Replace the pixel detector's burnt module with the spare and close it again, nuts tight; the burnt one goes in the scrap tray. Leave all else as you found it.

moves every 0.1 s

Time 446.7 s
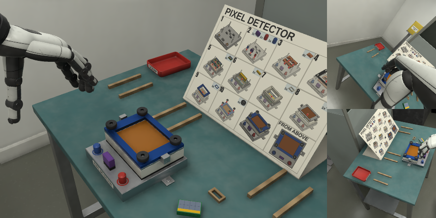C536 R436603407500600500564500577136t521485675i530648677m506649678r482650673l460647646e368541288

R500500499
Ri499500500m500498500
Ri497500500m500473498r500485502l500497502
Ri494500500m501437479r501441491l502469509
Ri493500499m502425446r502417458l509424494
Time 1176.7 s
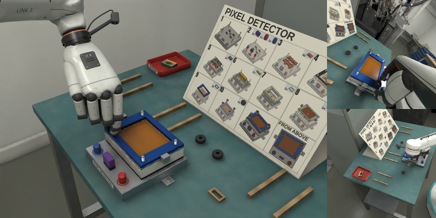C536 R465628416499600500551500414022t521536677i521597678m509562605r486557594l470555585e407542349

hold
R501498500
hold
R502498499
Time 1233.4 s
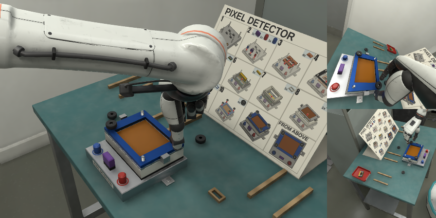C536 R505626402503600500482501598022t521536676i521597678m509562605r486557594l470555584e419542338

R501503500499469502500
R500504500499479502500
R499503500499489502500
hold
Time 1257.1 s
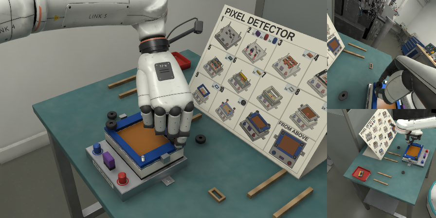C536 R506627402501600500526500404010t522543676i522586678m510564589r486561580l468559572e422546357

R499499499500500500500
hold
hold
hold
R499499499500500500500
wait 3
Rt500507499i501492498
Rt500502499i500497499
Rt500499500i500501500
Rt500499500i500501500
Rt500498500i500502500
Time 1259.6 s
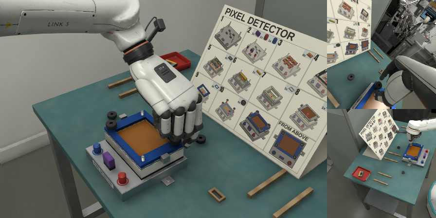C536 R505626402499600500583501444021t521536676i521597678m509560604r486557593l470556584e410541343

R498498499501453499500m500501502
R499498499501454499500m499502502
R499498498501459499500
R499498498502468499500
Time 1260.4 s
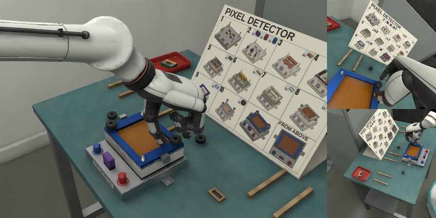C536 R505626402500600499591501542022t521536676i522597678m508562606r486557594l470556584e393540327

R501499499501478500500
R501499499501478500500
R500499499501479500500
R500499499501478501500
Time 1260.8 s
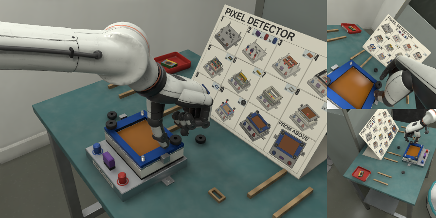C536 R505626402501600498572501570022t521536676i522597678m508562606r486557594l470556584e394540329

R500499500501477501500
R501499500501476500500
R500500500501475500500
R500500500501473501500
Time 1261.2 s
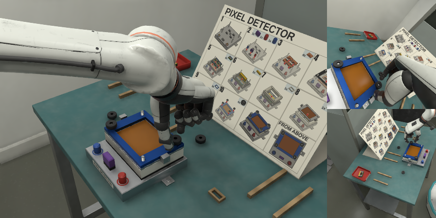C536 R505626402502600499546500589022t521536676i522597678m508562606r486557594l470556584e400540332

R501500500501469502500
R501500499500466502500
R501500499500463501500
R500500499500460501500
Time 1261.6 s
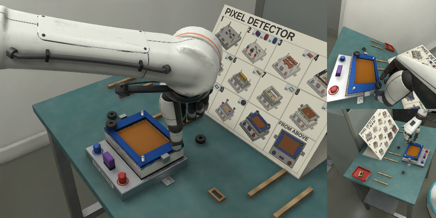C536 R505626401503600500488501599022t521536676i522597678m508562606r486557594l470556584e414541337

R500500499500460502500
R500502500499469503500
R499503500499481502500
R499502500499491502500
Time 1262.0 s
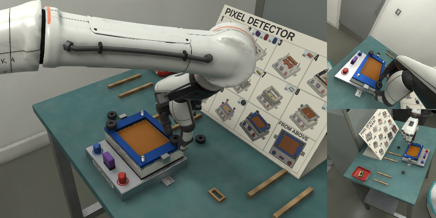C536 R505627401502600500450501586022t521536676i522597678m508562606r486557594l470556584e428545342

hold
R499500500500500501500
R499499499t500503501i500495500
Rt500504501i500494500
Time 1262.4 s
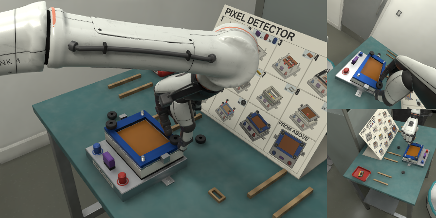C536 R505627401501600500449501586021t521537677i522596678m508562606r486557594l470556584e430545342

Rt500505500i500494500
Rt500506500i500494500
Rt500506500i500494500
Rt500505500i500496500
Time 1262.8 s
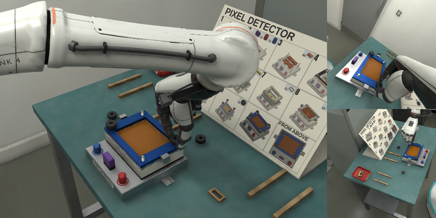C536 R505627401501600500449500586010t522544677i522589679m508562606r486557594l470556584e430545342

Rt500506499i500499499
Rt500503499i501494499m500500499
Rt500506498i501490497m500500497r500500498l501500498
Rt501509497i502486496m500499495r500500496l501501496
R499499499500502500500t501510497m500500495r500500496
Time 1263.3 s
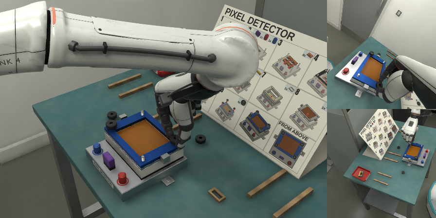C536 R505627402501600500450500586008t522545677i522587678m509562602r486557591l470557581e430545342

R500500499500508500500m500500495r500500496l501501496
R500500499500515500500m500500496r500500496l500501497
R500500499500524500500m500500496r500501496l500501497
R499500499500529499500m500500496r500501496l500501497
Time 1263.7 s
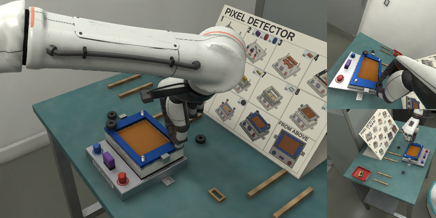C536 R505627402500600499475501597008t521545676i523587678m509563597r486558586l470558577e424543340

R499499498500531499500i501489497m500500496r500501496l500501497
R499499498501533499500m500500496r500501496l500501497
R499500499501532498500i501488497m500500496r500501497l500501497
R499500499500532498500m500501496r499501497
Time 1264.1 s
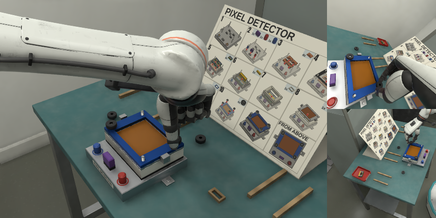C536 R505627402499600499523501597008t521546676i522588679m509563591r486559581l469560573e410540335

R499500499500531499500
R499500499500530498500r499502499
R499501499500528498500
R499501498500525499500
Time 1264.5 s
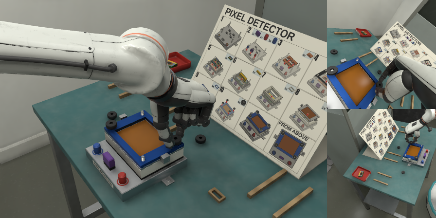C536 R505627402499600500563501578008t521546676i522588679m509564589r485560580l469560573e398540331

R499500498500523499500
R499501498499522499500
R499501499499522499500
R499501499499522499500
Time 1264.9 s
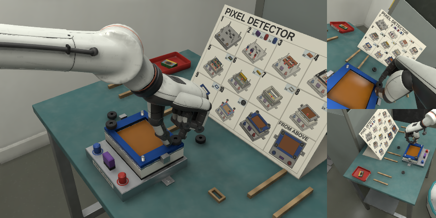C536 R505627402500600500585500552008t522546676i522588679m509564589r485560580l469560573e393540328

R500501499499522500500
R500502499499522500500
R499502499499523500500
R499502498499525500500
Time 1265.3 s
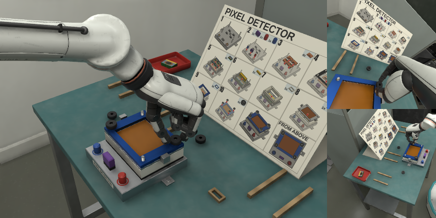C536 R505627402499600501598500520008t522546676i522588679m509564589r485560580l469560573e394540327

R500501498499528500500
R499501499499530500500
R499501499499532500500
R499501499499532500500
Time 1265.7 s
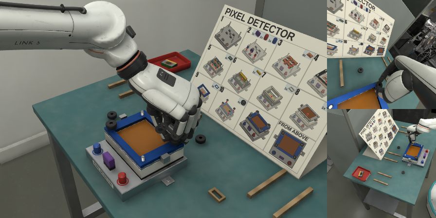C536 R505627402500600502598500480008t522546676i522588679m509564589r485560580l469560573e400540331

R500501499499532501500
R500501499499532501500
R500501499498532501500
R499501499498531501500
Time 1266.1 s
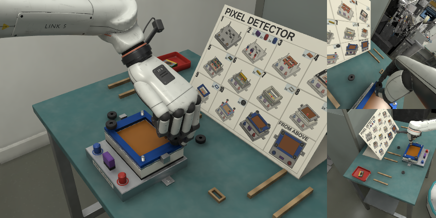C536 R506627402501600501578500437009t522545676i522587679m509564589r485560580l469560573e409541342

R499501499499532501500
R499501499500532501500
R499501499500530501500
R499501499499523501500
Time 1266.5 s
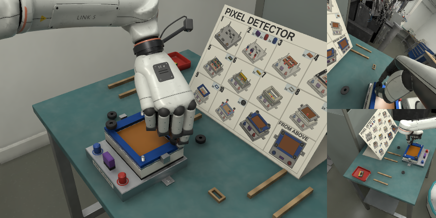C536 R506627402502600501537501407009t522545676i522587679m509564589r485560580l469560573e419544353

R499501499499516502500
hold
R499501498500502501500
hold
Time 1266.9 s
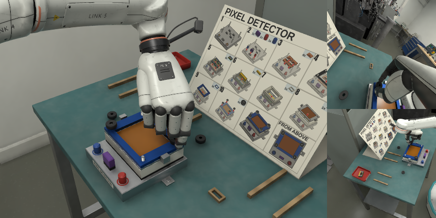C536 R506627402500600501527501404009t522545676i522586678m509564589r485560580l469560573e422546356

hold
hold
R500499499500500500500
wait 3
Rt501507499i501492498
Rt500502500i500498500
Rt500499500i500501500
R499500499i500501500
Rt500498499i500502499
Rt500498500i499503500
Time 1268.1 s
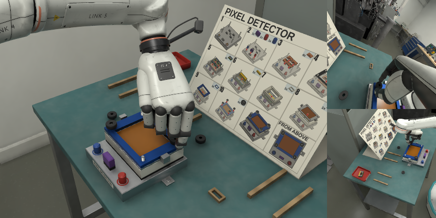C536 R506627402500600501527501404012t521542677i522588679m509564589r485560580l469560573e422546356

Rt500494500i499507500m500500503r500499502l500499502
Rt500493500i499508500m500497506l501497504
Rt500496500i500505500m500498510r500498508l501497508
Rm500500506r500499506l500499505
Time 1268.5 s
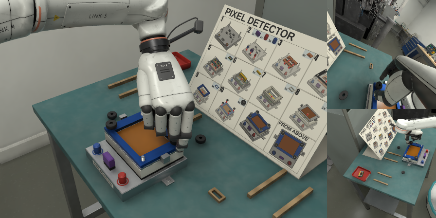C536 R506627402500600501527501404022t521536677i521597678m509561596r485559584l469557577e422546356

R499499499500498500500m500500503l500500504
R499497500500493500500m500500503r500500503l501500502
R499495500500485500500m500500503l501500502
R499496499500471500500m500500503r500500503l501500502
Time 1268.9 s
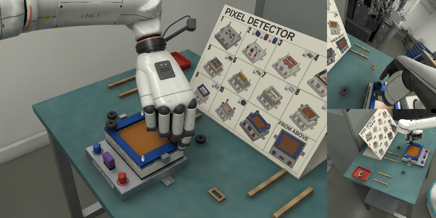C536 R506626402500600500544501410022t521536677i522597679m509561601r485558590l469557582e420545354

R498498499500457500500m500500503r500500503l500500502
R498498499500451499500m500500503l500499502
R499498499501450499500m500501503r500499502
R499498498501453499500l501499501
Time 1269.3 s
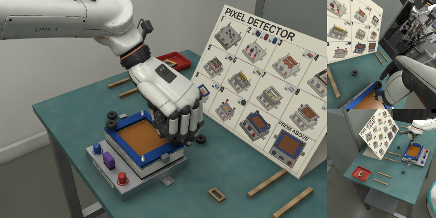C536 R505626402499600499589501454022t521536677i522597679m509561604r486558593l469556584e406540338

R499498498501455499500
R499498499502461499500
R499498499502468499500
R499498499502474499500
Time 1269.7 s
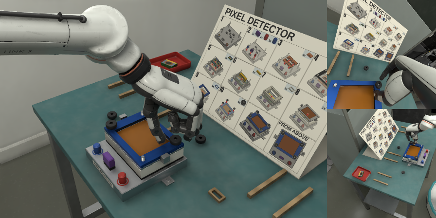C536 R505626402499600498599501512022t521536677i522597679m509562605r486557593l470555585e396540328

R500499498502476499500
R500499498501477499500
R500499499501478499500
R501499499501478500500
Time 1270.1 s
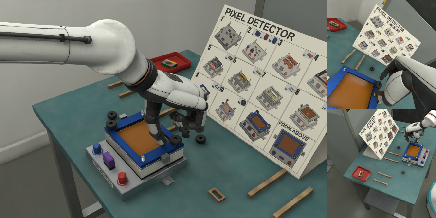C536 R504626402500600498587500550022t521536677i522597679m509562605r486557593l470555585e393540327

R501499499501478500500
R501499499501479500500
R500500499501478501500
R500500499501476501500
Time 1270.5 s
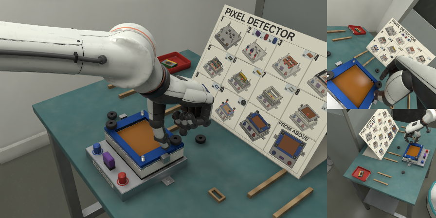C536 R505626402501600498564501576022t521536677i522597679m509562605r486557593l470555585e395540330

R501499500501476501500
R500499500501476501500
R500500500501473501500
R501500499501468501500
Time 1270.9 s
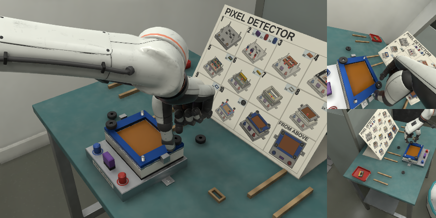C536 R505626402501600499535500594022t521536677i522597679m509562605r486557593l470555585e403540333

R501500499500465501500
R500500500500461501500
R500500500500457502500
R501501499499461502500
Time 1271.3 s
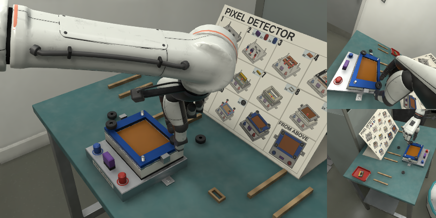C536 R505626401503600500469501595022t521536677i522597679m509562605r486557593l470555585e420542339

R500504500499473502500
R499504500499483502500
R499502499499493502500
hold
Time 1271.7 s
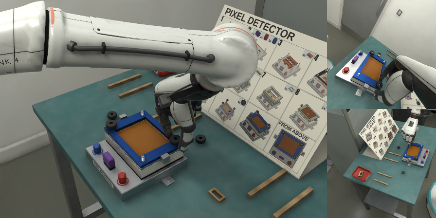C536 R505627401502600500449501586022t521536677i522597679m509562605r486557593l470555585e429545342

hold
R500499500500500501500t500505500i500493499
hold
Rt500505500i500494500
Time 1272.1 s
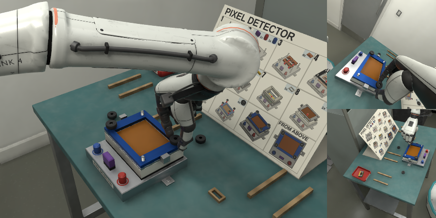C536 R505627401501600500449501586015t521540677i522591678m509562605r486557593l470555585e430546342

R499500499t500504500i500496500
Rt500504500i499500500
Rt500504500
Rt500504500
Rt500505498i501492498m500500499l500500499
